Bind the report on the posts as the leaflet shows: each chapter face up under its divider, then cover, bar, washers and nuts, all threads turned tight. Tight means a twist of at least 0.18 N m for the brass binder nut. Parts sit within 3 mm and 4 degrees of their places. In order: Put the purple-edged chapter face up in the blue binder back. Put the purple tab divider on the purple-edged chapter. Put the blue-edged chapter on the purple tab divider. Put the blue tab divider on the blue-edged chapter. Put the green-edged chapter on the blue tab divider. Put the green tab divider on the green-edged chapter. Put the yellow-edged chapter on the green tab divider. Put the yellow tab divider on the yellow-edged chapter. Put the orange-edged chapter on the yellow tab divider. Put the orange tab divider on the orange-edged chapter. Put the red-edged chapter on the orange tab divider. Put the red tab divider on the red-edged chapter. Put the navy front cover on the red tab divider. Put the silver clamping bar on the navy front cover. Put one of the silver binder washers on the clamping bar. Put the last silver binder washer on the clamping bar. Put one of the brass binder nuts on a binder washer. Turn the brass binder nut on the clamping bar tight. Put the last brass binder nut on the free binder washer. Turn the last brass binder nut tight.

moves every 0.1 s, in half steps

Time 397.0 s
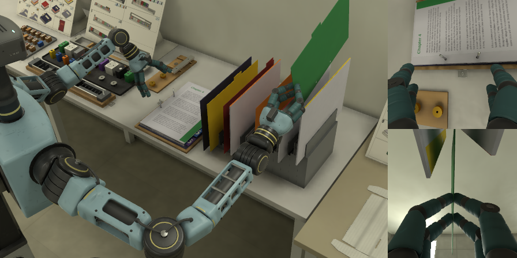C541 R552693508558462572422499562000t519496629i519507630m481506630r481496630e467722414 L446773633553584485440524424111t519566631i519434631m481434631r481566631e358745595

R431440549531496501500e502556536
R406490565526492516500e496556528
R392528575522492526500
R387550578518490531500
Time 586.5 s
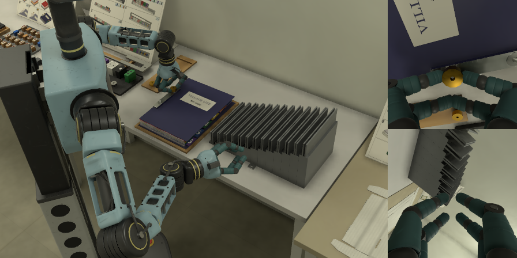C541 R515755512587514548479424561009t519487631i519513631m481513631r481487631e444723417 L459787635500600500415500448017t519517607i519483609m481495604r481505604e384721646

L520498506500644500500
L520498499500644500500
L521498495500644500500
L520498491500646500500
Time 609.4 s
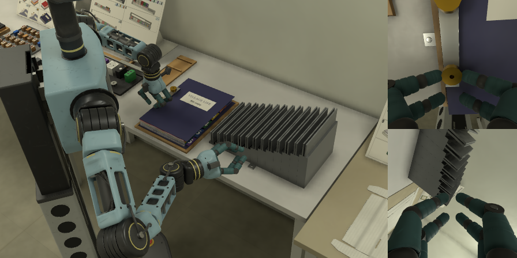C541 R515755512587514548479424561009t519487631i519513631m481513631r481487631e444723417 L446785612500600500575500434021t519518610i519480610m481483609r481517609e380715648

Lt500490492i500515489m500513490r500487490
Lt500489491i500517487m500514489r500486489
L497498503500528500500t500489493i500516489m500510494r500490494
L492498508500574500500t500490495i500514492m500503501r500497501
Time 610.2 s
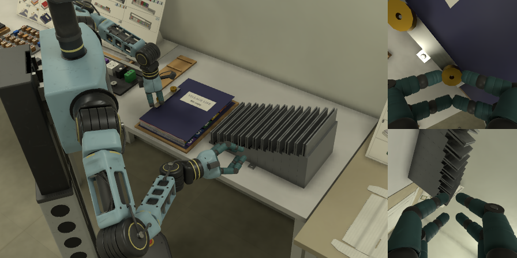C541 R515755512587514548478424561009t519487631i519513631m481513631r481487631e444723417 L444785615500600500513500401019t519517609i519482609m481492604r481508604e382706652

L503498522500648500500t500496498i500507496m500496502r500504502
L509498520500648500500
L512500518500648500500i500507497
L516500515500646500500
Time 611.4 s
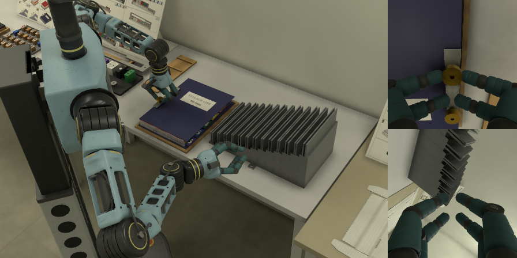C541 R515755512587514548479424561009t519487631i519513631m481513631r481487631e444723417 L452786619500600500429500571019t519518609i519482609m481489606r481510606e387709652

L509498475500646498500
L504498474500648498500
L500500473500648500500
L496500472500648500500
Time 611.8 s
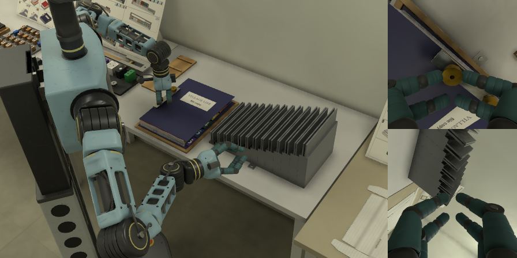C541 R515755512587514548479424561009t519487631i519513631m481513631r481487631e444723417 L454785616500600500505500600019t519518609i519482609m481489606r481510606e389711652

L490500476500646500500
L484500477500646498500
L481500482500646498500
L478500485500648500500
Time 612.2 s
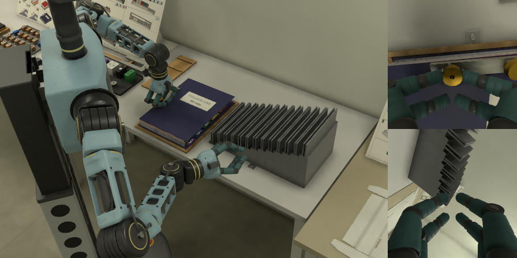C541 R515755512587514548479424561009t519487631i519513631m481513631r481487631e444723417 L452786612500600500577500564019t519518609i519482609m481489606r481510606e390710652

L477500489500648500500
L474500494500648500500
L477500499500632500500
L480500501500610500500
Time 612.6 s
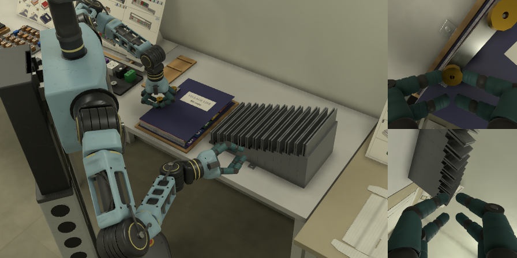C541 R515755512587514548478424561009t519487631i519513631m481513631r481487631e444723417 L448786611500600500599500488019t519517609i519482609m481489606r481510606e390707653

L486498501500574500500
L492500502500542500500
hold
hold
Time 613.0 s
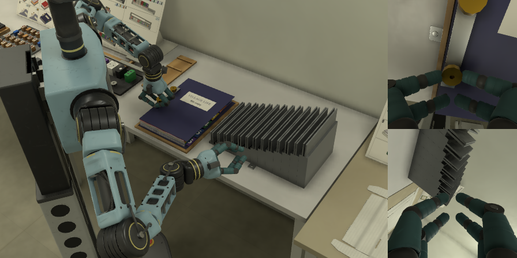C541 R515755512587514548478424561009t519487631i519513631m481513631r481487631e444723417 L447786611500600500590500456019t519517609i519482609m481489606r481510606e389705654

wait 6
Lt500496499i500506497
Lt500499500i500502499
Lt500501500i500499500m500499500r500501500
Lt500504500i500497500m500496500r500504500
Lt500506500i500495500m500493501r500507501
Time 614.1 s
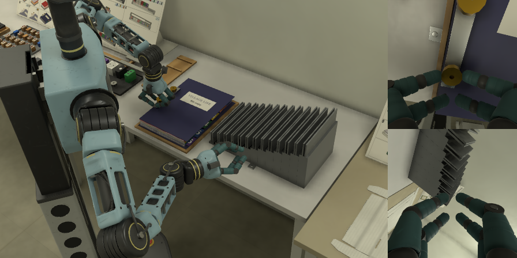C541 R515755512587514548479424561009t519487631i519513631m481513631r481487631e444723417 L447786611500600500590500456024t519520609i519479609m481487606r481512606e389705654

Lt500507500i500494501m500489502r500511502
Lt500503500
Li500499500m500493502r500507502
L500500498500490500500
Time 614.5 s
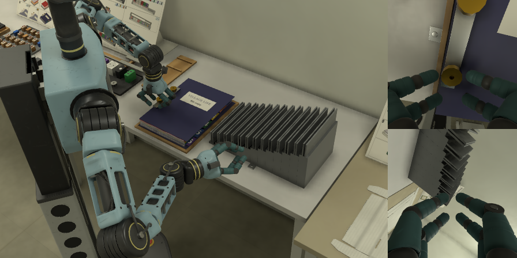C541 R515755512587514548479424561009t519487631i519513631m481513631r481487631e444723417 L447786611500600500590500456033t519524609i519475610m481478608r481522608e389705654

L505500497500448500500r500503501
L514500497500402500500
L518498498500368500500m500499501
L521498501500354500500
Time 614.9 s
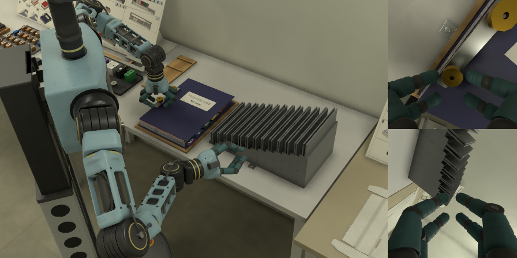C541 R515755512587514548479424561009t519487631i519513631m481513631r481487631e444723417 L449786611500600500600500507032t519524609i519476609m481476609r481524609e390707653

L522498505500348500500
L519500510500348500500
L516500515500348500500
L512500518502348500500
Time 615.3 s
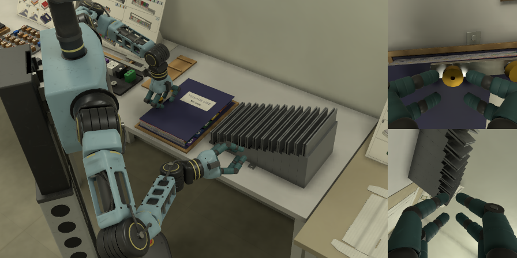C541 R515755512587514548479424561009t519487631i519513631m481513631r481487631e444723417 L453786613500600499560501580032t519524609i519476609m481476609r481524609e390710652

L509498520502348500500
L503498522500348500500
L498498525500348500500
L493500524500348500500
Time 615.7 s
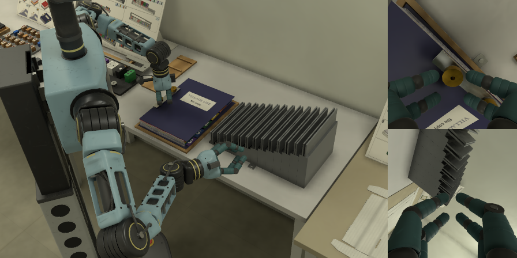C541 R515755512587514548478424561009t519487631i519513631m481513631r481487631e444723417 L453786617500600500479500598032t519524609i519476609m481476609r481524609e389710652

L489500521500346500500
L484500518500346500500
L481500515500348502500
L478498509500348502500
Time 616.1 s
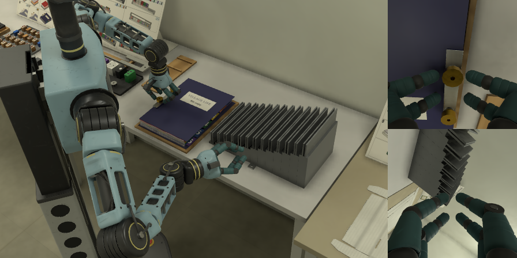C541 R515755512587514548478424561009t519487631i519513631m481513631r481487631e444723417 L451786620500600500412500547032t519524609i519476609m481476609r481524609e387707653

L477498505500348502500
L475498500500348500500
L474500496500348500500
L475500491500348500500
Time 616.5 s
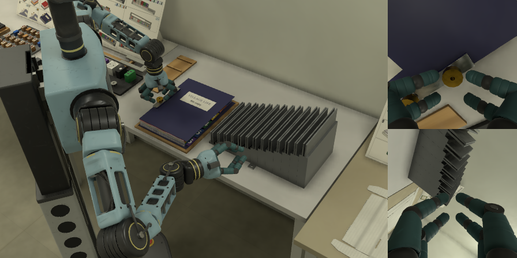C541 R515755512587514548478424561009t519487631i519513631m481513631r481487631e444723417 L447786620500600499407500464032t519524609i519476609m481476609r481524609e385703653

L478500487500348500500
L481498482500348500500e493504496
L485498479500348502500e488516495
L490498476500348502500
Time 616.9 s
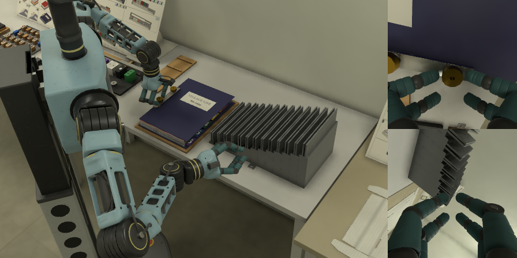C541 R515755512587514548479424561009t519487631i519513631m481513631r481487631e444723417 L445786617500600499466499406032t519524609i519476609m481476609r481524609e383702653

L496500474500348500500
L500500475502348500500
L505500476500346500500
L508498480500358500500
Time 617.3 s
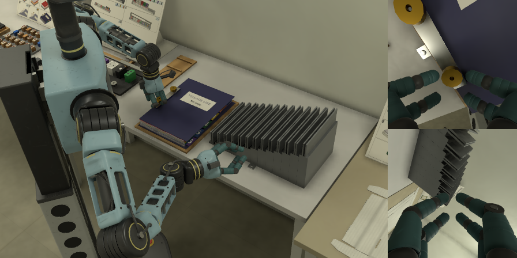C541 R515755512587514548479424561009t519487631i519513631m481513631r481487631e444723417 L445786613500600499549499413032t519524609i519476609m481476609r481524609e381709651

L505500486500400500500e485556473
L503500493500446502500t500495500i500505500m500505500r500495501e492536481
hold
Lt500495500i500505500m500505500
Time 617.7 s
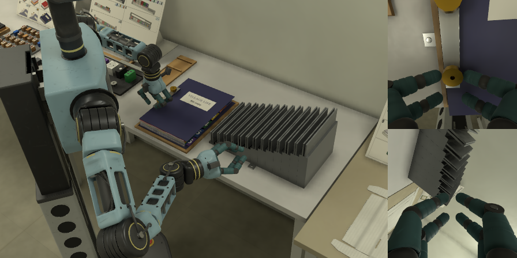C541 R515755512587514548478424561009t519487631i519513631m481513631r481487631e444723417 L446786612500600499575500434024t519520609i519479609m481480609r481520609e380716648

Lt500495500i500505500m500505500r500495500
Lt500499499i500501499m500501499r500499499
Lt500494496i500509495m500508495r500491495
Lt500490492i500516488m500514489r500486489
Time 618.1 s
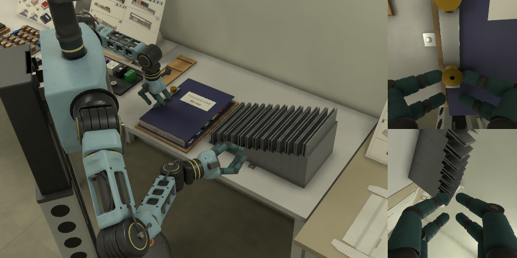C541 R515755512587514548479424561009t519487631i519513631m481513631r481487631e444723417 L446786612499600499575500434021t519518609i519481609m481485607r481515607e380716647

Lt500489491i500518486m500515488r500485488
L498498500501510498500t500488493i500517488m500511493r500489493
L493496506501550498500t500490494i500515490m500503500r500497500
L490496511500594498500t500491496i500513492m500500503r500500503
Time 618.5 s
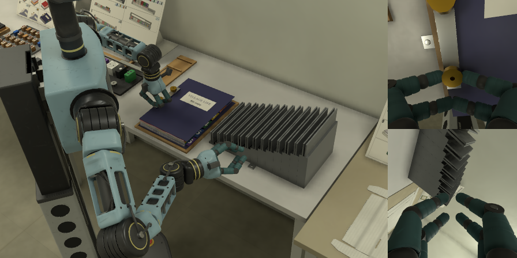C541 R515755512587514548479424561009t519487631i519513631m481513631r481487631e444723417 L446786613500600500565500424018t519517608i519483608m481494602r481506602e380715648

L490496517500628500500t500492496i500512493m500499502r500501502
L490498521500642500500t500493497i500510494m500498502r500502502
L495498522500646500500t500495497i500509495m500497502r500503502
L499498523500646500500t500495498i500508496m500497502r500503502
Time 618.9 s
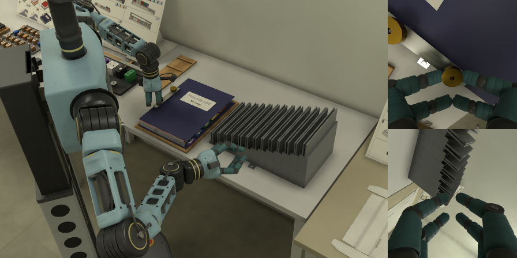C541 R515755512587514548478424561009t519487631i519513631m481513631r481487631e444723417 L444786616500600500492500400019t519517609i519482609m481492604r481508604e382706652

L505498521500646500500t500496498i500507496m500497502r500503502
L509498520500646498500r500503501
L514500517498648499500i500506497m500498501r500502501
L518500514500648500500t500496498
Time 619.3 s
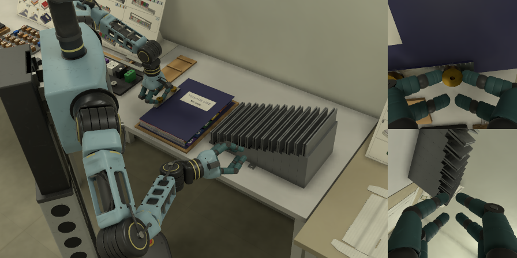C541 R515755512587514548478424561009t519487631i519513631m481513631r481487631e444723417 L446786619500600500422500438019t519518609i519482609m481489606r481511606e384702653

L521500510500648500500i500507496
L522498505500648500500
L523500501500646500500m500501500r500499500
L521500495500646500500t500495497
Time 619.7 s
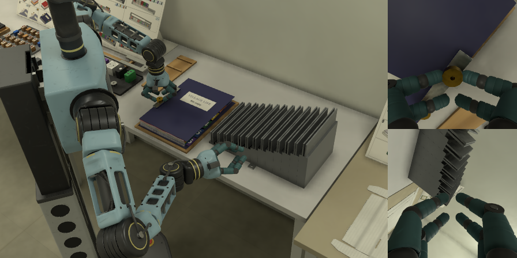C541 R515755512587514548479424561009t519487631i519513631m481513631r481487631e444723417 L450786620500600500401500516019t519518609i519482609m481489606r481511606e385705653

L520500491500648498500
L520500487500648498500
L516498482500648498500
L511498479500646500500
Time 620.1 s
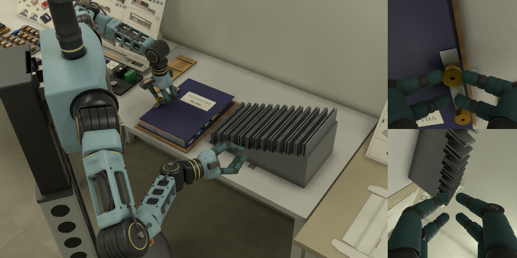C541 R515755512587514548479424561009t519487631i519513631m481513631r481487631e444723417 L453786618500600500445500584019t519518609i519482609m481490606r481511606e387709652

L507500478500646500500
L502500475500648500500
L498500476500648500500
L494498475500648498500
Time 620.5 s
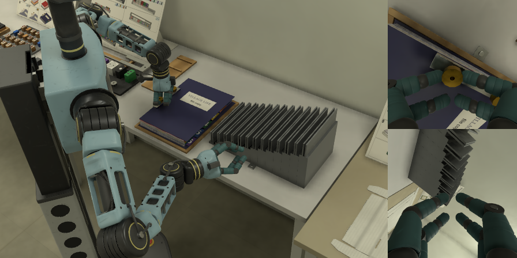C541 R515755512587514548479424561009t519487631i519513631m481513631r481487631e444723417 L454786615500600500525500597019t519517609i519482609m481490606r481511606e390711652

L489498478500646498500
L483500479500646500500
L480500484500646500500t500496498m500499500r500501500
L478500487500648500500
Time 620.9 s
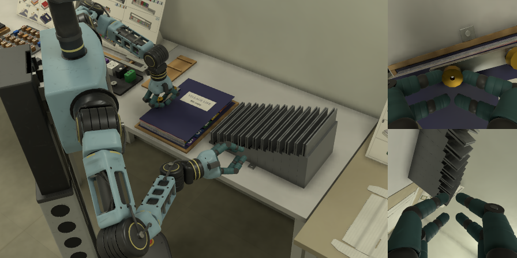C541 R515755512587514548479424561009t519487631i519513631m481513631r481487631e444723417 L451786612500600500588500547019t519517609i519482609m481489606r481511606e390710652

L475498491500648500500
L474500496500642500500
L479500499500622500500t500495498r500499500
L484500502500594500500i500508496m500501500
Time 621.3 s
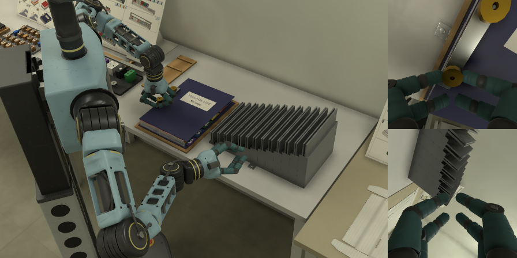C541 R515755512587514548478424561009t519487631i519513631m481513631r481487631e444723417 L448786611500600500596500473019t519517609i519482609m481489606r481511606e389706653

L490498500500558500500r500499499
hold
hold
L498500499t500496498i500507496m500499500r500501501
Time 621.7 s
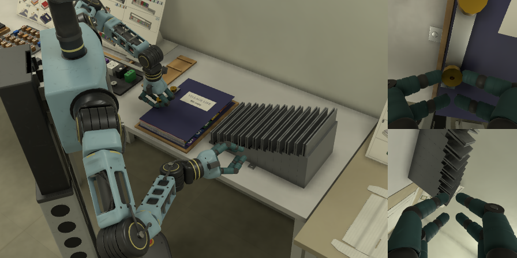C541 R515755512587514548478424561009t519487631i519513631m481513631r481487631e444723417 L447786611500600500590500456019t519517609i519482609m481489606r481511606e389705654

hold
Li500506496
Lt500498499i500503498
Lt500501500i500499500m500501500r500500499
Lt500503500i500498500m500498500r500502499
Lt500504500i500496500m500496500r500504499
Lt500507500i500494500m500489501r500510501
Lt500505500m500490502r500510502
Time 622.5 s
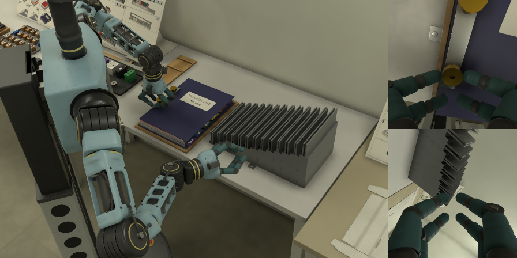C541 R515755512587514548478424561009t519487631i519513631m481513631r481487631e444723417 L447786611500600500590500456027t519522609i519478609m481485606r481515606e389705654

Lt500502500i500498500m500492502r500508503
Lm500495502r500505503
L504498499500470500500r500503502
L510498498500424500500
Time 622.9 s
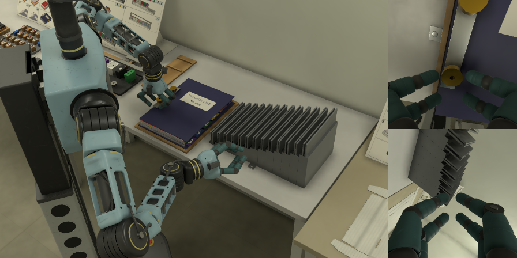C541 R515755512587514548478424561009t519487631i519513631m481513631r481487631e444723417 L447786611500600500591500458032t519524609i519476609m481477608r481523609e389705654

L518498496500382500500
L520498499500360500500r500501500
L521498503500352500500
L520500508500348500500
